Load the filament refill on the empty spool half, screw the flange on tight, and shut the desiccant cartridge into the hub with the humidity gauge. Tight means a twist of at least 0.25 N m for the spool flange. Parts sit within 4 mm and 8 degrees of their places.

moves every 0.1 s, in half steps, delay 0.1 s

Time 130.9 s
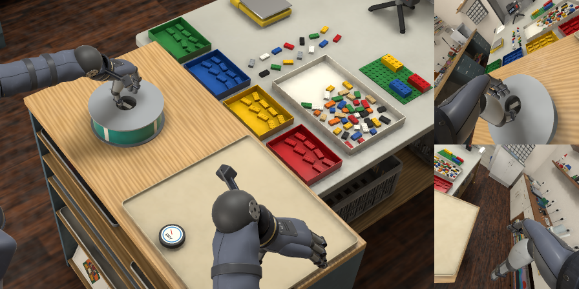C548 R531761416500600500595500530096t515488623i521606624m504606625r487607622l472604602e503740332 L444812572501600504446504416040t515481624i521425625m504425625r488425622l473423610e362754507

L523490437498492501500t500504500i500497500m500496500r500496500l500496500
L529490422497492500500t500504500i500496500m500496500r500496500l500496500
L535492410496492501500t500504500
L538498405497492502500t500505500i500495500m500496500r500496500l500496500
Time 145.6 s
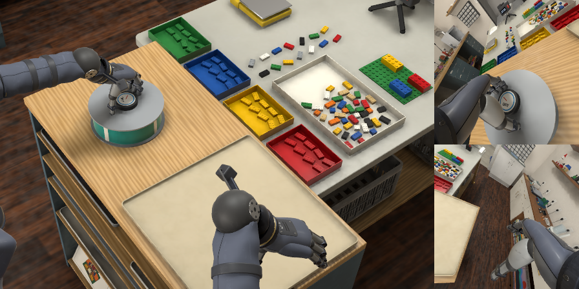C548 R531761416500600500595500530096t515488623i521606624m504606625r487607622l472604602e503739332 L443818574500600502439501421081t515503624i521408625m504407626r488408622l472406607e364755508

Lm500502499
hold
hold
Lm500499500
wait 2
L500496500
L502490499
L500484500
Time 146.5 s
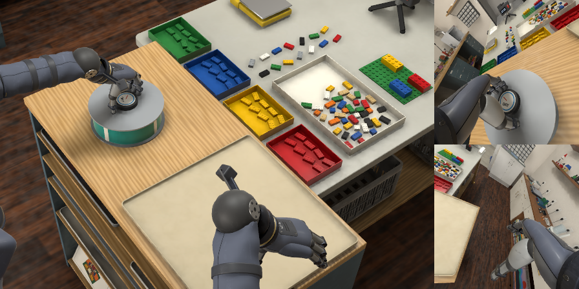C548 R531761416500600500595500530096t515488623i521606624m504606625r487607622l472604602e503739332 L443818574500600502439501421075t515499624i521408626m504408625r488408622l472407608e364755508

L498482501t500495500i500504500m500505500r500504500l500502501
L498482501t500494500r500505500l500503501
L500482503t500491500i500508500m500509500r500508500l500507501
L502488503500500497500t500488500i500511500m500512500r500512500l500513501
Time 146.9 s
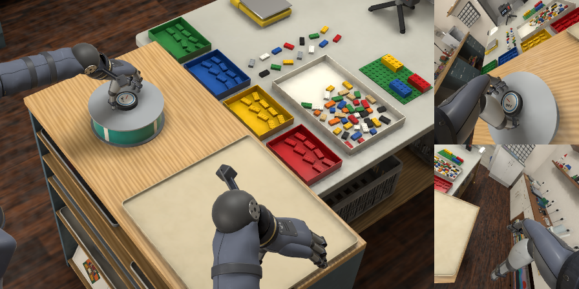C548 R531761416500600500595500530096t515488623i521606624m504606625r487607622l472604602e503739332 L443814574500600502439501421068t515495624i521412625m504412625r488411622l472408608e363755508

L502494503t500488500i500511500m500512500r500512500l500513500
Lt500490500i500512500m500512500r500512500l500512500
L501500502t500492500i500505500m500504500r500505500l500505500
Lt500498500i500506500m500504500r500505500l500504500
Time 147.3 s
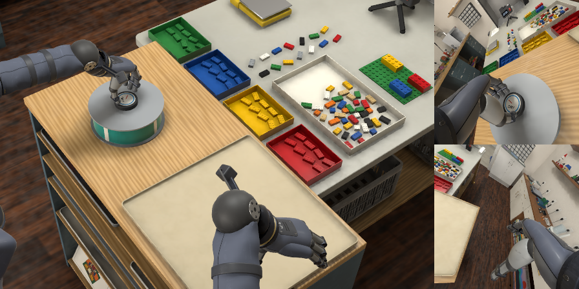C548 R531761416500600500595500530096t515488623i521606624m504606625r487607622l472604602e503739332 L443813575501600502439502421041t515482624i521425626m504426625r488425622l473424609e363755508

Lt500497500m500503500
Lt499500500i500501500m500500501l500502500
Lt500491499i500505499m500502500
Lt500498500i500501500m500501500
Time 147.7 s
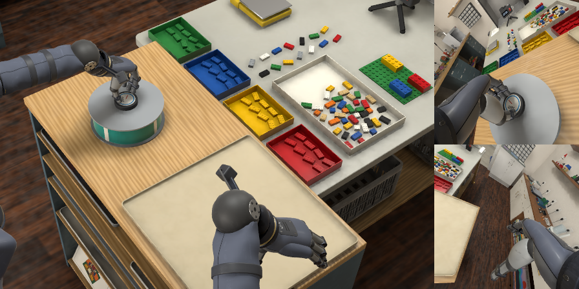C548 R531761416500600500595500530096t515488623i521606624m504606625r487607622l472604602e503739332 L443813575501600502439502421033t515478624i521430626m504430625r488430622l472428609e364755508

Lt500494499i500504499m500503499
Lt500502500i500499500m500501500
hold
hold
L499500498m500499500
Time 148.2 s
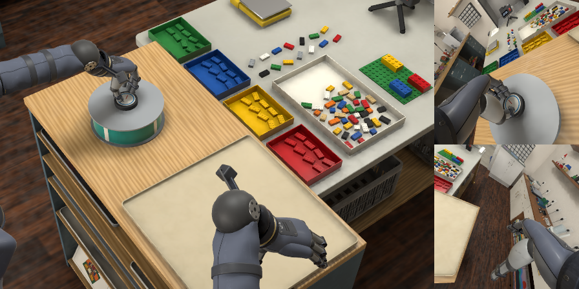C548 R531761416500600500595500530096t515488623i521606624m504606625r487607622l472604602e503739332 L443813575501600502439502421027t515474624i521432625m504432625r488430622l472428609e364755508

L499502498
L500506500
L500508500
L500510500
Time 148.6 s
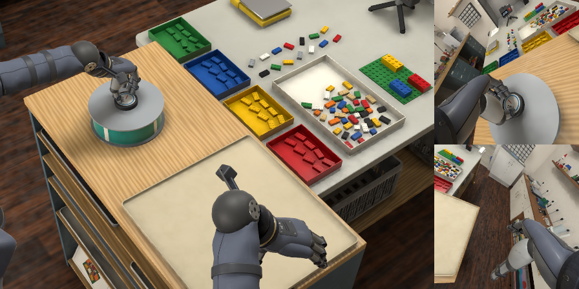C548 R531761416500600500595500530096t515488623i521606624m504606625r487607622l472604602e503739332 L443814575501600502439502421029t515475624i521432625m504431625r488430622l472428609e364755508

L499510498
L499510498
L499514498
L500518500t500501501
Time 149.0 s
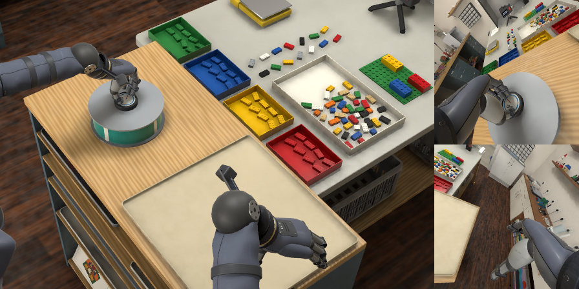C548 R530761416500600500595500530096t515488623i521606624m504606625r487607622l472604602e503739332 L443814575501600502439502421028t515474624i521432625m504431625r488430622l472428609e364755508

L501524502
L501528502
L501530502t500502501
L501532502t500503501
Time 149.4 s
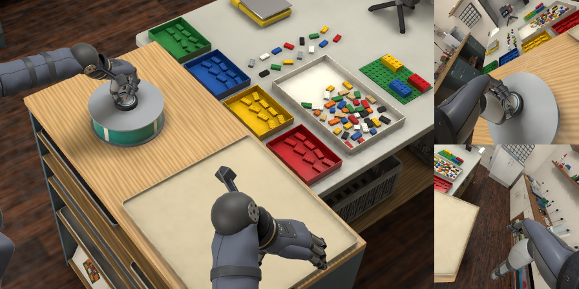C548 R530761415500600500595500530096t515488623i521606624m504606625r487607622l472604602e503739332 L443814575502600502439502421027t515473624i521432625m504431625r488430622l472428609e364755508

L501534504
hold
Lt500504502
hold
Lt500505502
hold
L501532502t500506501
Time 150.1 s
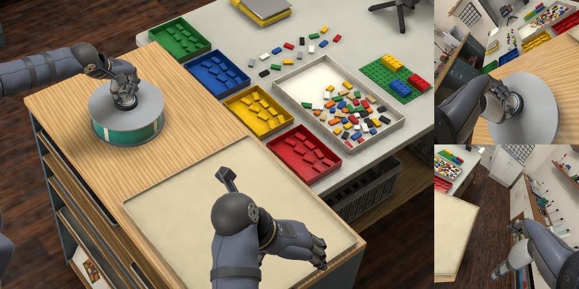C548 R530761415500600500595500530096t515488623i521606624m504606625r487607622l472604602e503739332 L443814575502600501439502420027t515473624i521432625m504431625r488430622l472428609e364755508

L501528502
L501522502t501507501
L500516503
L500508503
L500502500t501511501i500495500m500496500r500496500l500496500
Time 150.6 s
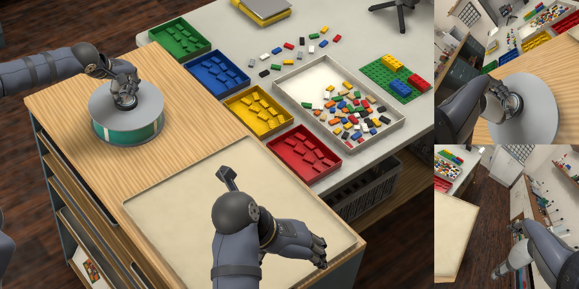C548 R531761416500600500595500530096t515488623i521606624m504606625r487607622l472604602e503739332 L443814575501600501439502421028t515474624i521432625m504431625r488430622l472428609e364755508

L499496498t501521500i500487500m500487500r500488500l500488500
L499490498t500513500i500496500m500497500r500497500l500496500
Lt500509499i500492500m500492500r500492500l500492500
L502498499t499508499i500487500m500487500r500487500l500487499
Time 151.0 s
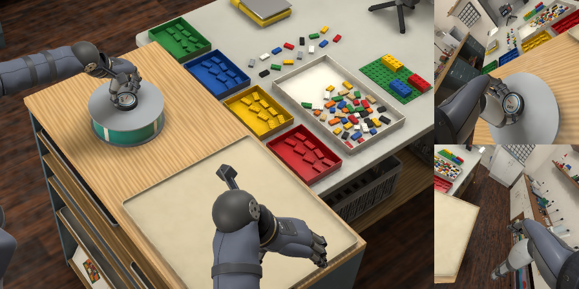C548 R531761416500600500595500530096t515488623i521606624m504606625r487607622l472604602e503739332 L443814575501600502439502421053t516490625i521423625m504422625r488422622l472420609e363755508

Lt499510500i500483500m500483500r500484500l500485497
Lr500489499
Lt500503500l500496499
Lr500498500
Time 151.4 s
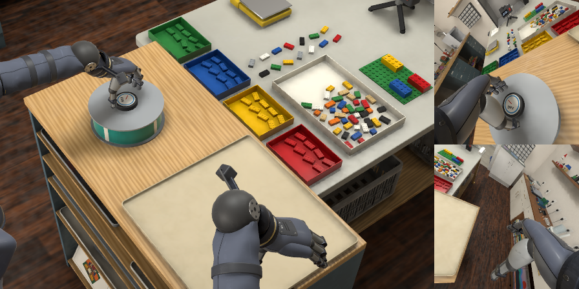C548 R531761416500600500595500530096t515488623i521606624m504606625r487607622l472604602e503739332 L443813575501600502439502421078t515500624i521407625m504407625r488408622l472406607e364755508

hold
hold
L500502500
L500504500t500498500i500501500r500501500l500501500
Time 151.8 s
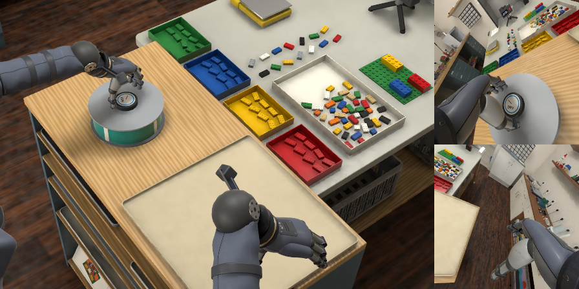C548 R531761416500600500595500530096t515488623i521606624m504606625r487607622l472604602e503739332 L443813575501600502439502421079t515500624i521406625m504406625r488406622l472405607e364755508

L500510500t500499500m500501500
L499512498t500499500r500502500l500501500
L499512498i500501500m500502500r500501500l501502501
L499510498t500499500m500501500r500501500l500500501
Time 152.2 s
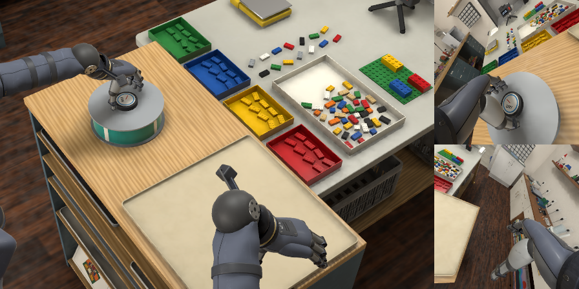C548 R531761416500600500595500530096t515488623i521606624m504606625r487607622l472604602e503739332 L443815575501600502439502421077t515499624i521407625m504407625r488407622l472406607e364755508

L499510498i500501500m500501500l501502501
L499508498l500501500
Ll500499500
hold
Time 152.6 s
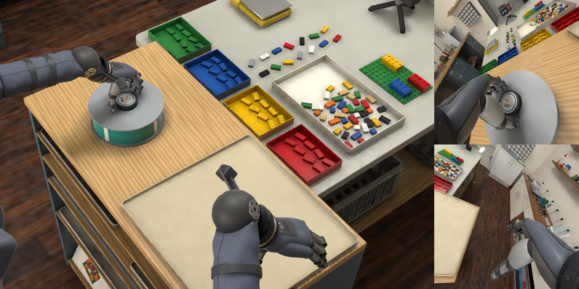C548 R531761416500600500595500530096t515488623i521606624m504606625r487607622l472604602e503739332 L443817575501600502439502421075t515498624i521408625m504408625r488408622l473409609e364755508

Lt500495500i500505500m500504500r500504500l500504501
Li500506500m500505500r500505500l500503501
Lt500495500i500506500m500505500r500505500l500507501
Lt500495500i500506500m500505500r500505500l500505500
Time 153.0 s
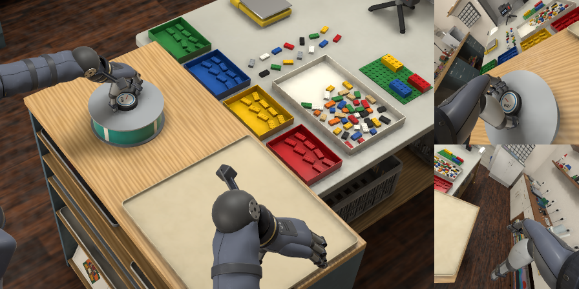C548 R531761416500600500595500530096t515488623i521606624m504606625r487607622l472604602e503739332 L443817575501600502439502421066t515494624i521413625m504412625r488412622l473411609e364755508

Lt500495500i500505500m500505500r500505500l500505500
Lt500495500i500505500m500505500r500505500l500504500
Lt500495500i500501500m500505500r500505500l500505500
Lt500501500m500505500r500505500
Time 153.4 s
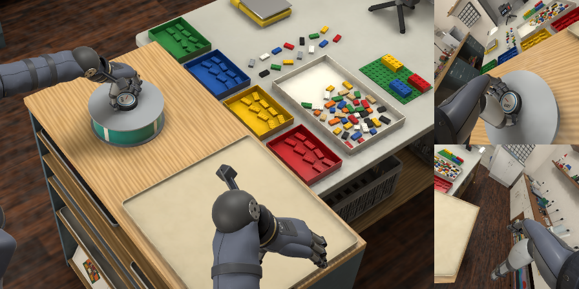C548 R531761416500600500595500530096t515488623i521606624m504606625r487607622l472604602e503739332 L443817575501600502439502421056t515489624i521418625m504418625r488418622l473418609e364755508

Lt500497500i500502500m500501500r500505500
Lt500489499i500506499m500502499
Lt501481498i500510499m500504499
Lt501479497i500511499m500505499
Lt501479497i500512499m500507499r500502500l500502500
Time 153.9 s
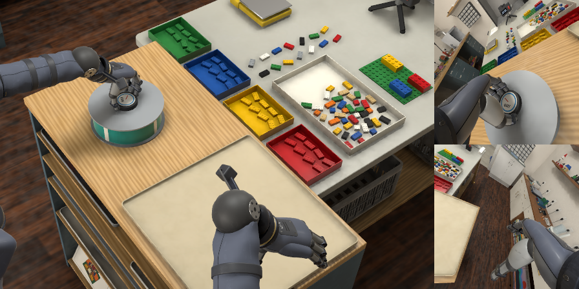C548 R531761416500600500595500530096t515488623i521606624m504606625r487607622l472604602e503739332 L443817575501600502439502421054t515487624i521419625m504419625r488423622l473421609e364755508

Li500513499
L500498500
L500496500
hold
L500494500
hold
L502494499
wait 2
Lt500489499i499506500m500503500
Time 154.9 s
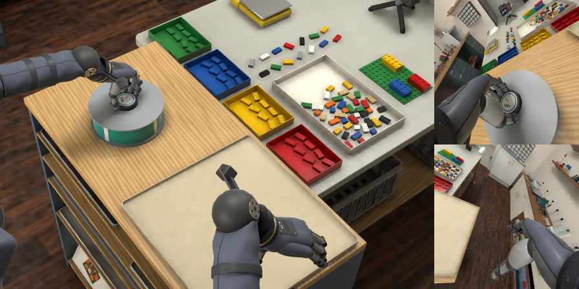C548 R531761416500600500595500530096t515488623i521606624m504606625r487607622l472604602e503739332 L443817575501600502439502421053t515487624i521419625m504420625r488425622l473423609e364755508

Lt500499500i500499500m500499500
Lt500501500i500498500m500498500r500498500l500498500
Lt500502500i500497500m500497500r500497500l500497500
Lt500503500i500496500m500496500r500495500l500495500
Lt500508500i500493500m500493500r500488500l500490500
